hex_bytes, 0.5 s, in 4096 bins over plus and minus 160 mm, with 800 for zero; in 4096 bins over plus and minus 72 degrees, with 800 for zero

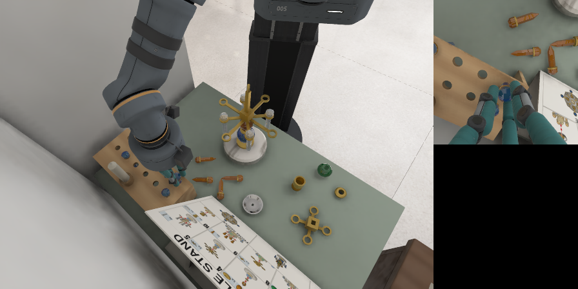R -146 575 243, 0 100 0, 86 1 50, 21. Base. Camera 706, -6 86 50, 100 7 0

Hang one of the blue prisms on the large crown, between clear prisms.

80B800631800800800DF6800800800
